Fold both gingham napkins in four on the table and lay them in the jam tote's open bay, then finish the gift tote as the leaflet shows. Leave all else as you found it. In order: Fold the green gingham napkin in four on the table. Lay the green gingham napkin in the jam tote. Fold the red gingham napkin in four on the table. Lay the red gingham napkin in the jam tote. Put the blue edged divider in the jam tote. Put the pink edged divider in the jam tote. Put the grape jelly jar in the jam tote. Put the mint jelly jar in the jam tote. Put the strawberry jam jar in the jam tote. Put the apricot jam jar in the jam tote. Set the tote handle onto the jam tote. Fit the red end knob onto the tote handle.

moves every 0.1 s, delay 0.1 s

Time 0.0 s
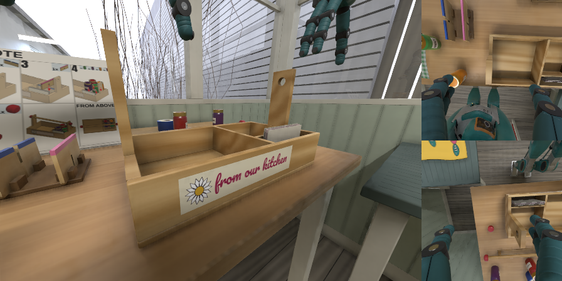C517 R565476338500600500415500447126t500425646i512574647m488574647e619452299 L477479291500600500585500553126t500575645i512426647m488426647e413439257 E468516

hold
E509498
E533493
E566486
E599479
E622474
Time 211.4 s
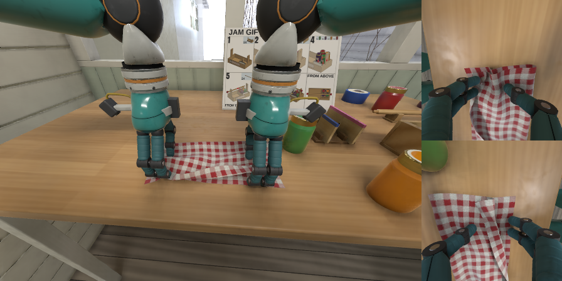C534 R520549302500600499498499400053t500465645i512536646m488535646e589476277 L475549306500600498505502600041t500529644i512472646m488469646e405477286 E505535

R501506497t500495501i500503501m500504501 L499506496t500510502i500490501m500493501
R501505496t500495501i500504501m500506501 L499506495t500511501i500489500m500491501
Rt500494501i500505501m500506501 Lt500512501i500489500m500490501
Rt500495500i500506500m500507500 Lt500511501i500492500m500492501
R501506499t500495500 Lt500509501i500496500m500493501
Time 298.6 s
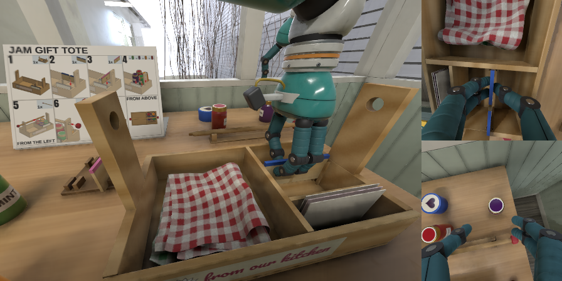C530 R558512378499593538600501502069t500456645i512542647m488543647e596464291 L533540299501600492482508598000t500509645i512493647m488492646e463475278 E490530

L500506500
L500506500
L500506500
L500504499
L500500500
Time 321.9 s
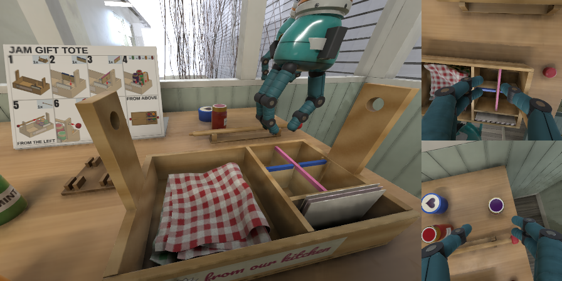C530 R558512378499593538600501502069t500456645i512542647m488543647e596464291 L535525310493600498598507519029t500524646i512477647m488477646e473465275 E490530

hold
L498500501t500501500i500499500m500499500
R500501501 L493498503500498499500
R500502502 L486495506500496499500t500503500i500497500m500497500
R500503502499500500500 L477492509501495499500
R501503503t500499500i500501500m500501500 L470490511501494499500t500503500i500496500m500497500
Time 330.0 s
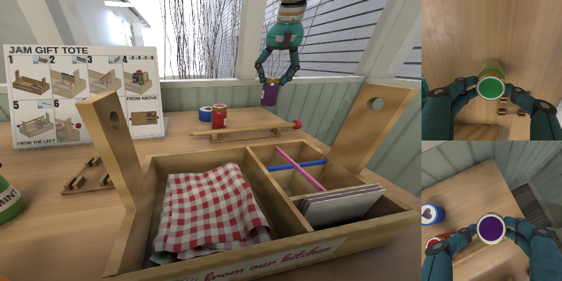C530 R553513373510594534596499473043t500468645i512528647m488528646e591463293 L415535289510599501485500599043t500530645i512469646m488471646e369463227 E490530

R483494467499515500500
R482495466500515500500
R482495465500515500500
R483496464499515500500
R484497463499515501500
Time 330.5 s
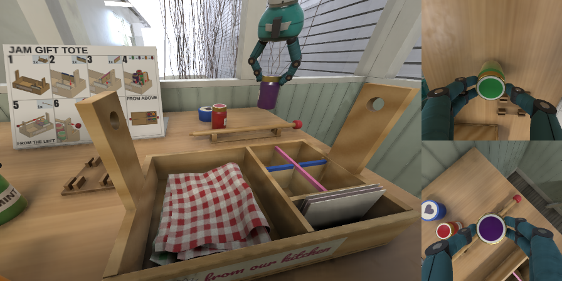C530 R544510354519594530585500448043t500468645i512528647m488528646e593460292 L415535289510599501485500599043t500530645i512469646m488471646e369463227 E490530

R485497463499515501500
R486497462499515500500e494492501
R487498462500515500500e493483500
R489498462500515500500e493477499
R492499462499516500500e494478498
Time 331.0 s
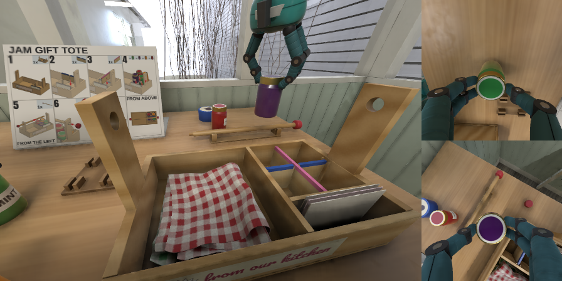C530 R536509334526594524567500426043t500468645i512528647m488528646e590456293 L415535289510599501485500599043t500530645i512469646m488471646e369463227 E490530

R495500461499516500500e495482498
R496500460499515500500e496482498
R496501459499516500500e495487499
R496501459500516500500e495494500
R497502460500516500500e496497500
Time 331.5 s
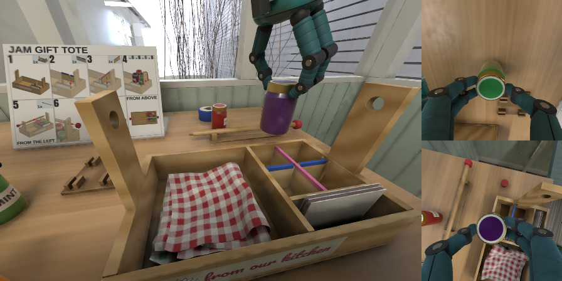C530 R532509312531594515543500410043t500468645i512528647m488528646e587446292 L415535289510599501485501599043t500530645i512469646m488471647e369463227 E490530

R499504462499515500500
R500505469499513500500
R500506476500511500500
R501509483500508500500
R502512489499504500500
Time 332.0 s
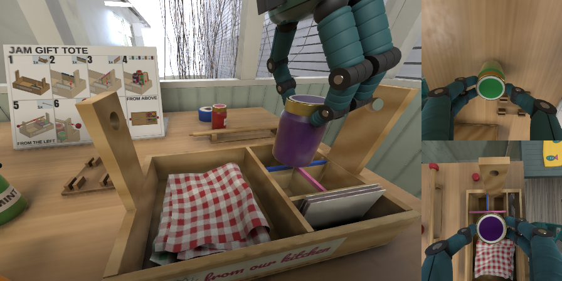C530 R532512294534594507519500402043t500468645i512528647m488528646e586446292 L415535289510599501485500599043t500530645i512469647m488471647e369463227 E490530

R501508495499502500500
R500502499
hold
hold
R500500500
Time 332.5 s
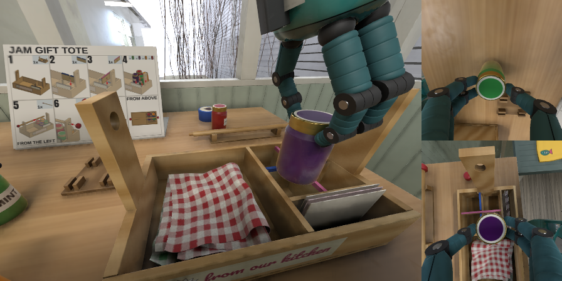C530 R532515290534594505514500401043t500468645i512528647m488528646e585448293 L415535289510599501485500599043t500530645i512469647m488471647e369463227 E490530

R500503500
R500505500
R500505500
R500504500
R499504500
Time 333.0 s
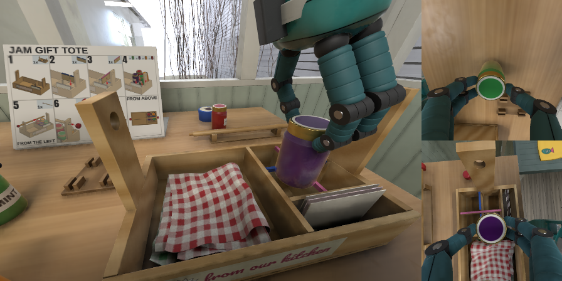C530 R532518291534594505514500401043t500468645i512528647m488528646e585449293 L415535289510599501485500599043t500530645i512469647m488471647e369463227 E490530

R499505500
R500506501
R501505501
R500504500
R499504499
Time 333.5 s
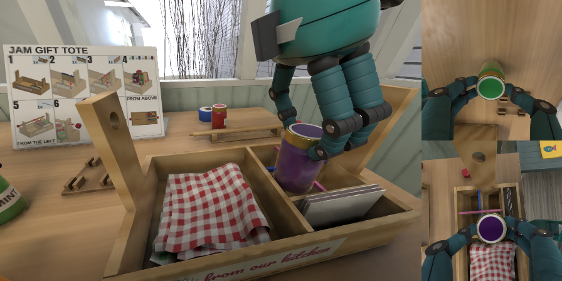C530 R532521291534594505514500401043t500468645i512528647m488528646e585451294 L415535289510599501485500599043t500530645i512469647m488471647e369463227 E490530

R499505499 Lm500517495
R500505500
R500505500
R499505500
R499504500
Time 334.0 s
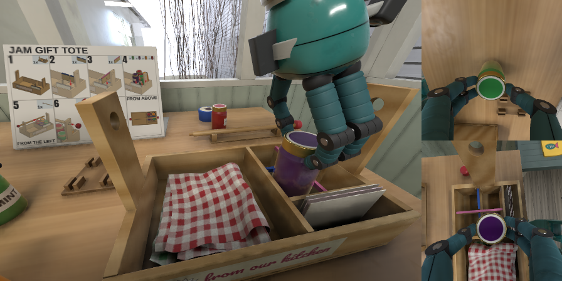C530 R532524291534594505514500401043t500468645i512528647m488528646e585453294 L415535289510599501485500599043t500530645i512469647m488471646e369463227 E490530

R500504500
R500504500
R500504500
R500504500
R500505500
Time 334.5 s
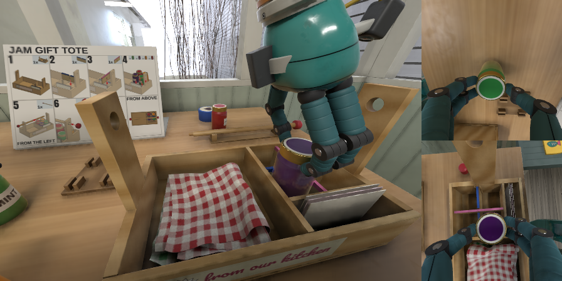C530 R532526291534594505514500401043t500468645i512528647m488528646e584455294 L415535289510599501485500599043t500530645i512469647m488471646e369463227 E490530

R500505500
R500505500
R500505500
R500505499
R499504499
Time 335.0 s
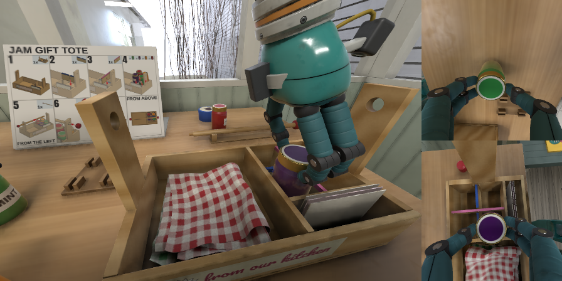C530 R532530291534594505514500401043t500468645i512528647m488528646e584457295 L415535289510599501485500599043t500530645i512469647m488471646e369463227 E490530

R499504499
R500505500
R501505500
R501505500
R500505500
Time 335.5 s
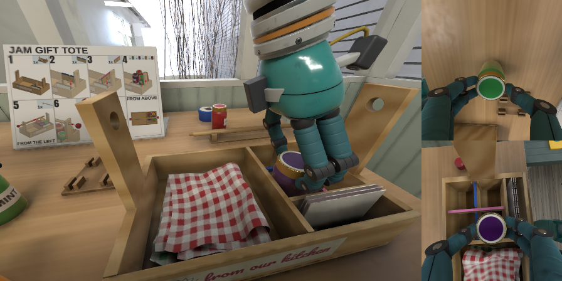C530 R532532291534594505514500401043t500468645i512528647m488528646e584459295 L415535289510599501485500599043t500530645i512469647m488471646e369463227 E490530

R500505500
R500503500
R500499500
hold
hold
hold
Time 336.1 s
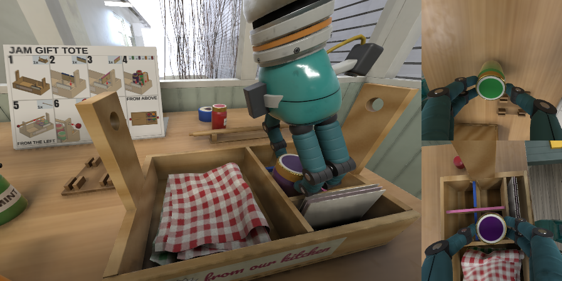C530 R532534291534594505514500401043t500468645i512528647m488528646e584460295 L415535289510599501485500599043t500530645i512469646m488471646e369463227 E490530

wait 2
R500500500t500514497i500489497m500489498
Rt500502500i500498500m500498500
Rt500499500i500501500m500501500
Rt500498500i500502500m500502500
Rt500497500i500503500m500503500
Rt500497500i500503500m500503500
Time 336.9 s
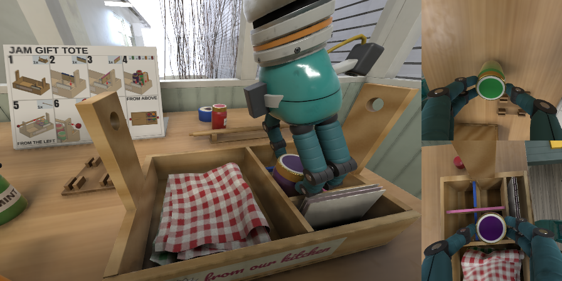C530 R532534291534594505514500401047t500465646i512530647m488530647e584459295 L415535289510599501485500599043t500530645i512469647m488471646e369463227 E490530

R499500500t500498500
Rt500501500i500504500m500503500
Rt500501500
Ri500502500
Rm500502500
Rm500503500
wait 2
R500497499m500503500
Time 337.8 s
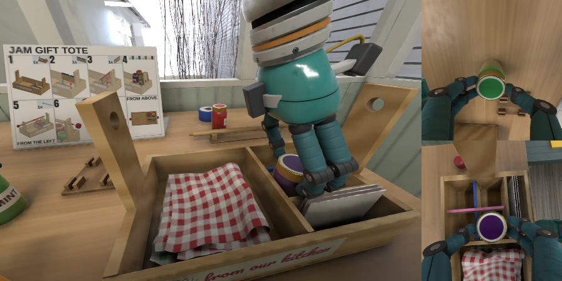C530 R532534291534594505514500401053t500464646i512535647m488534647e584459295 L415535289510599501485500599043t500530645i512469647m488471646e369463227 E490530

R500493499
R500488500
R500484501t500499500i500501500
R500483501
R500482501t500498500i500502500m500501500
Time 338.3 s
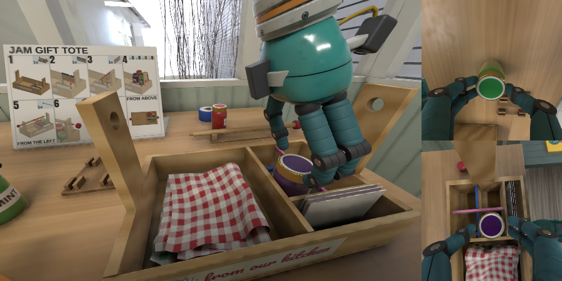C530 R532528291534594505514500401055t500464646i512535647m488536647e584457295 L415535289510599501485500599043t500530645i512469647m488471646e369463227 E490530

R500482502t500498500
R500483503t500498500i500502500m500502500
R500486503
R500491502
R499496501
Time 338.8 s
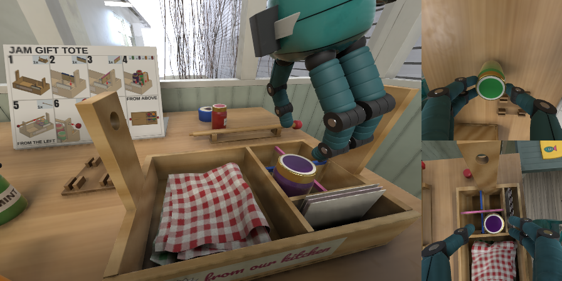C530 R532519292534594505514500401059t500461646i512537647m488538647e585452294 L415535289510599501485500599043t500530645i512469647m488471646e369463227 E490530

hold
hold
hold
R499499505500497501500t500499500i500501500
R497497510500494501500t500498500i500502500m500501500
R495496516500491501500
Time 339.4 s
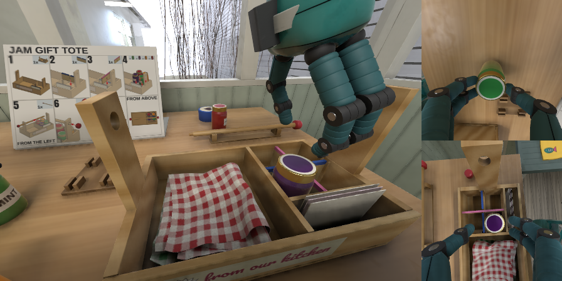C530 R532518293534594505516500401059t500461646i512538647m488538647e585451293 L415535289510599501485500599043t500530645i512469647m488471646e369463227 E490530

R493495521500488501500t500498500i500503500m500503500
R493494525499486502500m500502500
R492493527499485502500t500498500i500502500m500503500
R492494529500484502500t500498500
R492495528500483502500t500497500i500502500m500503500
